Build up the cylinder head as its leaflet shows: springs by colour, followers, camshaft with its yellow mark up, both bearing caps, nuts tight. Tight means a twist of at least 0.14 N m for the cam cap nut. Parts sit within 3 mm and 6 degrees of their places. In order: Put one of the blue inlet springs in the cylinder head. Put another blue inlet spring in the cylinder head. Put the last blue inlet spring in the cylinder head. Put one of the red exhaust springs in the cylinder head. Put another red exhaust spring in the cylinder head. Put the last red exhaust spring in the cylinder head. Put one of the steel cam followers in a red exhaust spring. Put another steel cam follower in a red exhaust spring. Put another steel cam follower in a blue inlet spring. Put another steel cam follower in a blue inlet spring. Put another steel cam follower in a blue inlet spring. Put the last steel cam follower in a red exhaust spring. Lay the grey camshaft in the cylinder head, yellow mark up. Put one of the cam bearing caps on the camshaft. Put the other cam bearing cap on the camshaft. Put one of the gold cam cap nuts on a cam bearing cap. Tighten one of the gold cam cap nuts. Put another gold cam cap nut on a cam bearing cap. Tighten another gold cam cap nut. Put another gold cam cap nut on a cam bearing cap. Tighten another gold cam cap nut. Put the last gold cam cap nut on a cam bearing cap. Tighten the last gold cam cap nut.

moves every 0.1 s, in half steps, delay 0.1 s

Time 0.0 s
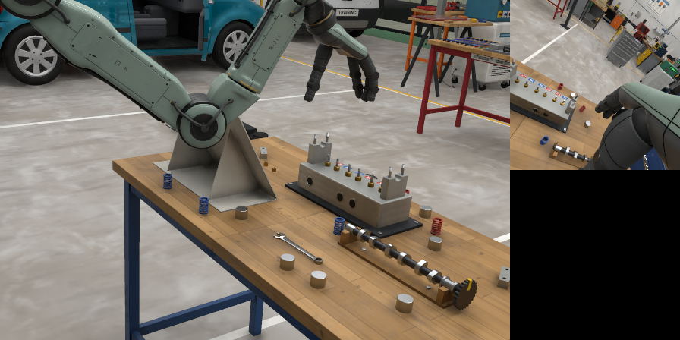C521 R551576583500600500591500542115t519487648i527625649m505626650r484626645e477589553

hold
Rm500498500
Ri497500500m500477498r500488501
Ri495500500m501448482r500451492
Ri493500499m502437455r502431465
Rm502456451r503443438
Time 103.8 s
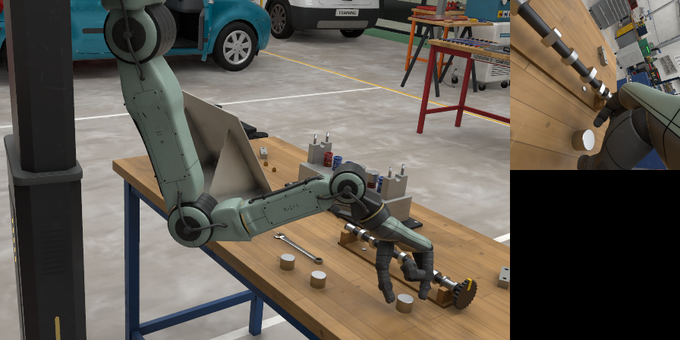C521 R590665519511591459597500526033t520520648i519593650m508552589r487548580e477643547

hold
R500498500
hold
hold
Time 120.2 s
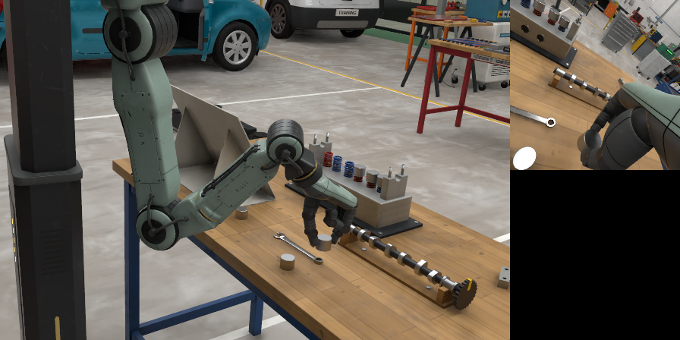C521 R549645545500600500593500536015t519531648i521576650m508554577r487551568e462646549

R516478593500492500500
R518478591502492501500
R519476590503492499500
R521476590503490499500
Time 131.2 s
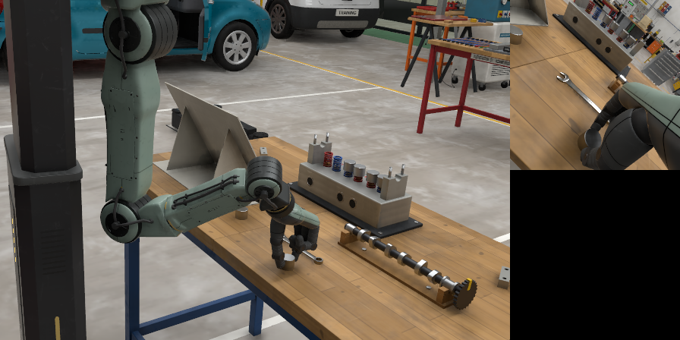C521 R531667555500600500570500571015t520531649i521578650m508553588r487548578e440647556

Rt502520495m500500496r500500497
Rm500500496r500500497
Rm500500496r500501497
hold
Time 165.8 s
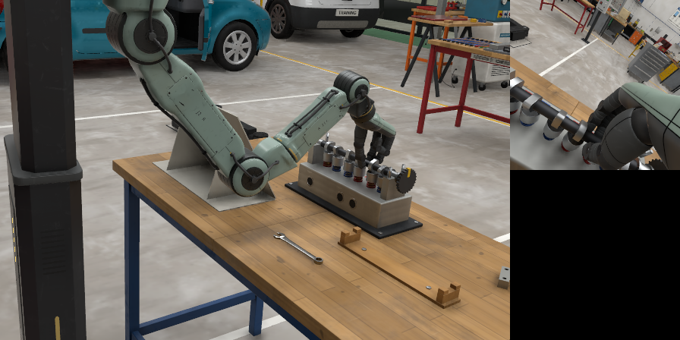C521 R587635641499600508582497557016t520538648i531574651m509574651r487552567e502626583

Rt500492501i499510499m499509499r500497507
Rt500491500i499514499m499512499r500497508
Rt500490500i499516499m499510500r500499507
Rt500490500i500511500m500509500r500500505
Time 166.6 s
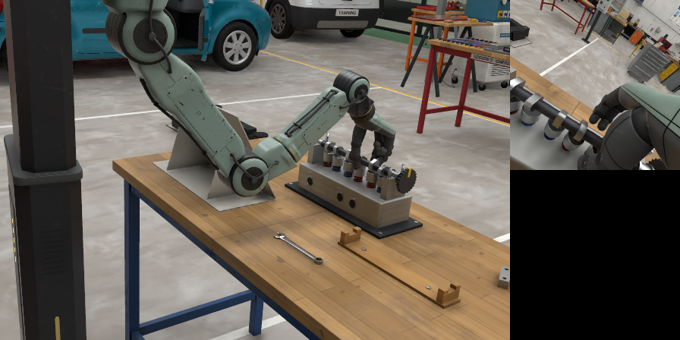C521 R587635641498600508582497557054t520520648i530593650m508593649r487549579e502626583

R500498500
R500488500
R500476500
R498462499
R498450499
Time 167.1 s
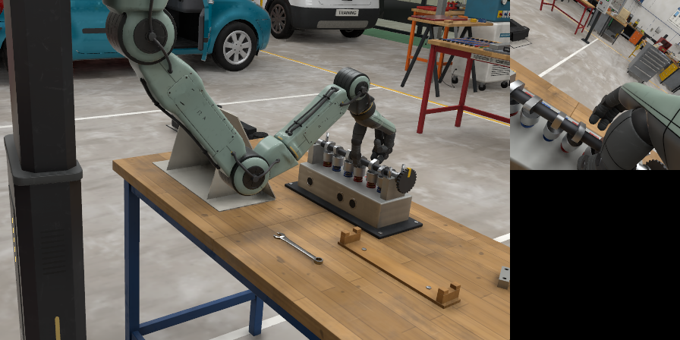C521 R587633641498600508582497557054t520520648i530593650m508593649r487549579e503626583

R500444500
R500448500
R501458503
R501470503
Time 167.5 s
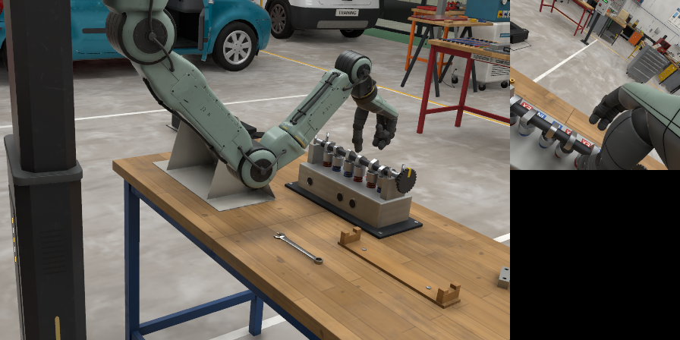C521 R587621641499600508582497557054t520520648i530593650m508593649r487549579e507621585

R502482501
hold
hold
hold
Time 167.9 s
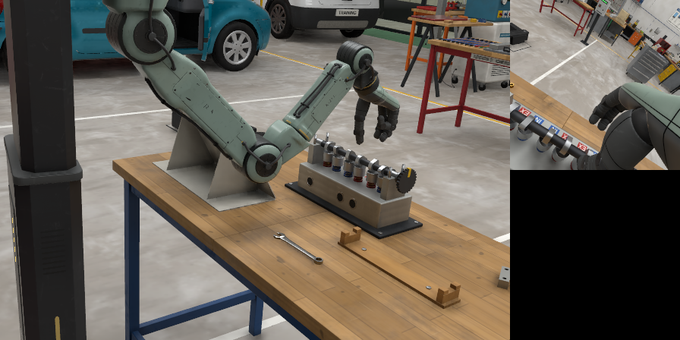C521 R587617641498600508582497557054t520520648i530593650m508593649r487549579e509619587

hold
hold
R502502501
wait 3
Rt500499501i500501501m500499500
Rt499492502i498509502m499489496
Rt499481501i494521501m498470477
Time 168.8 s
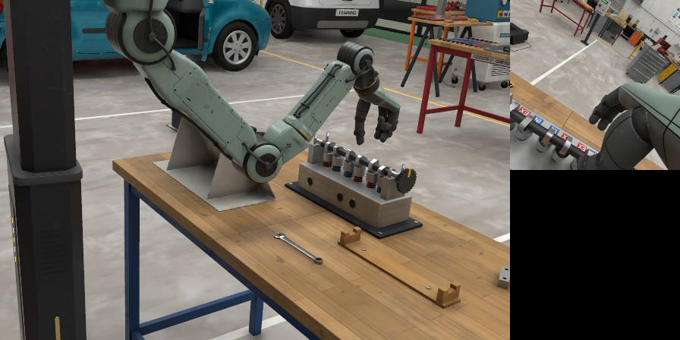C521 R587618641498600508582497557055t520519649i530593650m508593649r487549579e509619587

Rt500474499i493525499m499463454
Rt501477497i493521496m501477455
Ri495510497m501491471
Rm501499487
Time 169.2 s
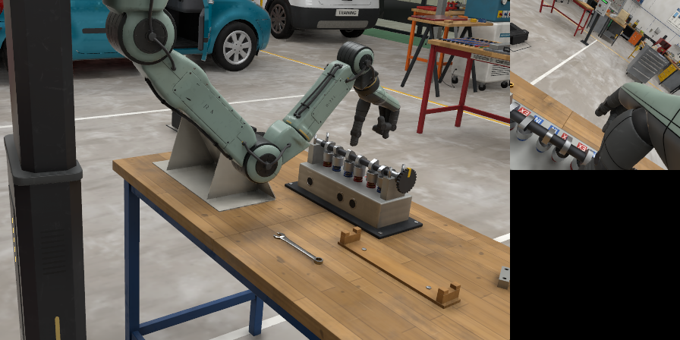C521 R587618641498600508582497557076t519493649i523622650m507554605r487549579e509619587

Rm500499493
Rt500499500m500500496
hold
Rm500500499
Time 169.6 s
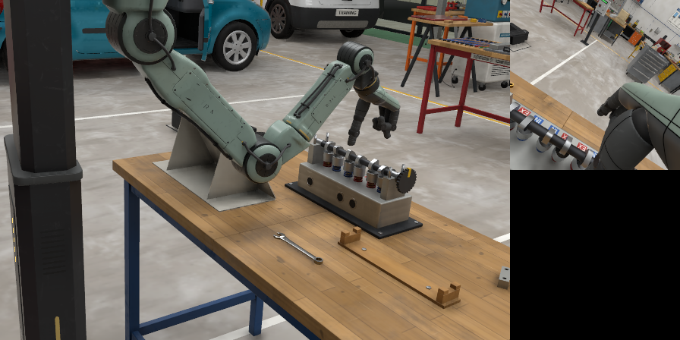C521 R587618641498600508582497557081t520487647i520622649m508553590r487549579e509619587

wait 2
R501500498t500502501i500499500
R508498490498498499500t500509501i500496500
R516498478496498499500i500496500
R529496461495498496500t500509501i499500499
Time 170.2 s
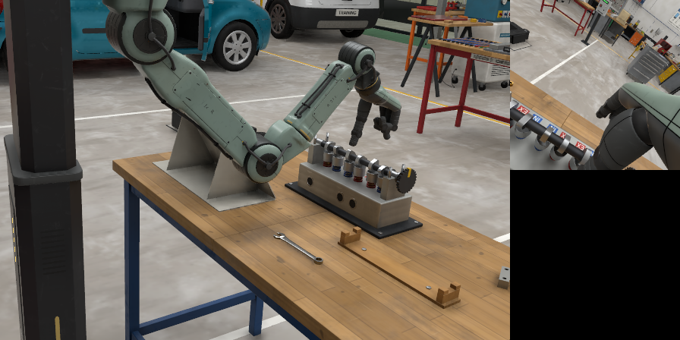C521 R588617640499600507582497558073t520491648i520615651m508553590r487549579e510619586

R540496446493496495500t500507500i499503498
R550494437489494494500t500499499
R556494431487494493500t500498499i500505498
R557496429488494492500t500499500i500509498
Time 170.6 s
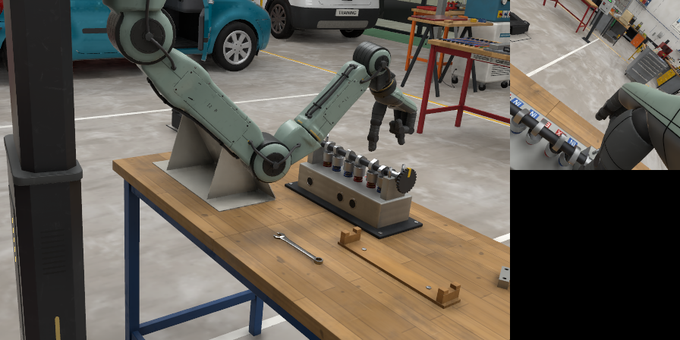C521 R598616627502600500580498561065t520498649i519612652m508553590r487549579e514617582

R557500429488494492500t500512501i500498500m500500498r500500499
R557506429488494492500t500500499i500507498m500499500r500500501
R559510430488494492500t500499500i500501499r500500501
R554520430489490490500t500496499i500500498m500500501
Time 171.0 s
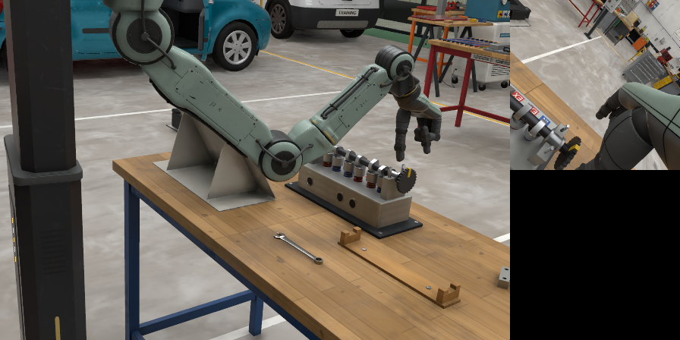C521 R611617611508599491576499565063t520502649i519616651m508552589r487549580e520613576

R552526431488486485500i500497500
R551532429489484483500t500504500i500497500r500500499
R551536429488484485500t499500500
R550538431488486485500t500499500
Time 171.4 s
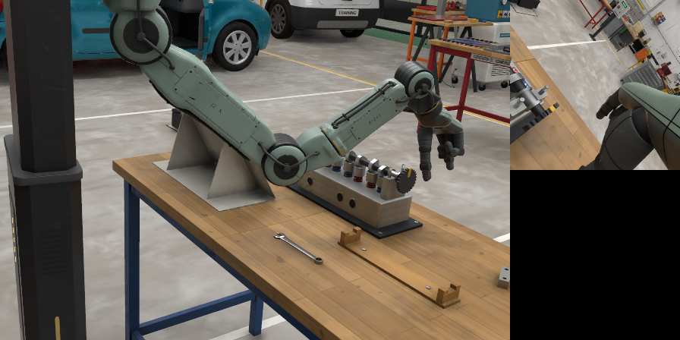C521 R623623595519597484569498573062t520501649i520613650m508552590r487549580e523612568

R549538435490486486500t500498500
R549540435490484486500r500500501
R548538430489484483500
R549540428489486483500
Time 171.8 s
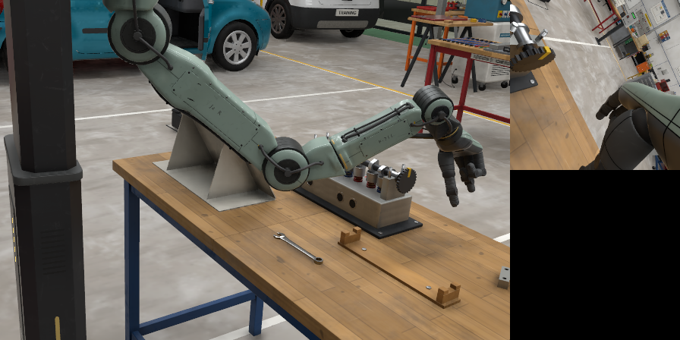C521 R635631580531593479560498580064t519500649i520612650m508552590r487549580e524612560

R549542433491486484500
R548546436490484486500
R545548439488484485500
R539546450490488486500
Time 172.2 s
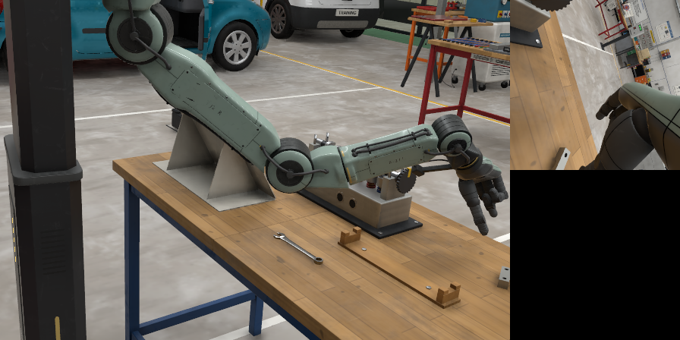C521 R646641565543587476550499587064t519499649i520612650m508552590r487549580e526610553

R532544463493490489500
R524544475
R517546481
R513548488
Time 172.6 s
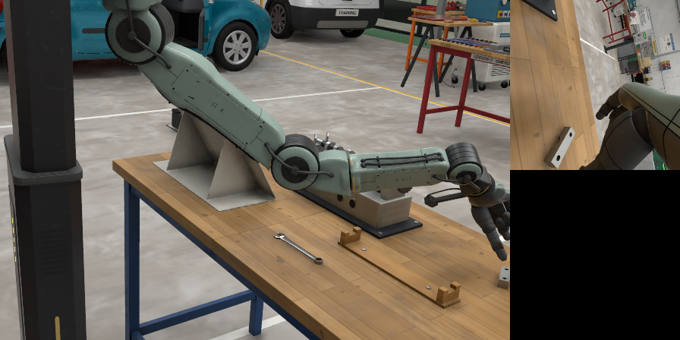C521 R653651557549584475544500590064t519499649i520612650m508552590r487549580e529606548

R508550494
R507552498
R507548498
R505540498
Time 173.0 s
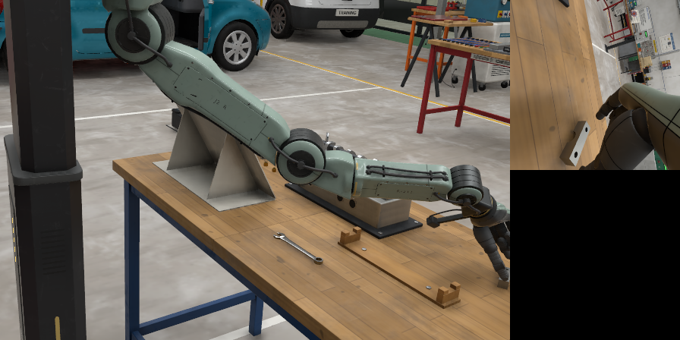C521 R655662555549583475544500590064t519499649i520612650m508552590r487549580e531603547

R504530499
R502516501
hold
hold
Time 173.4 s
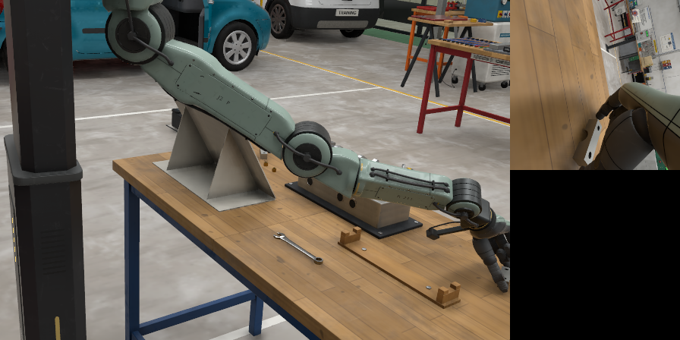C521 R656668555549583475545500590064t519499649i520612650m508552590r487549580e534598547

hold
R496500499t500502500
R495500496t500505500i500496500
hold
R498502499t500505500i500496500
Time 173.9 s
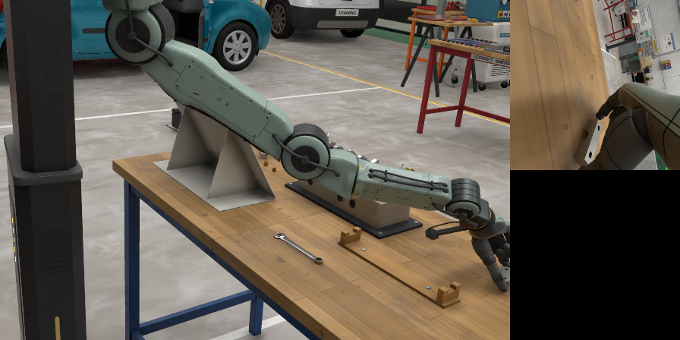C521 R655668555549583475544500590061t520502649i520611650m508552590r487549580e533600547

R498502499t500505500i500496500
Ri500496500
Rt500504500i500496500
Rt500504500i500496500
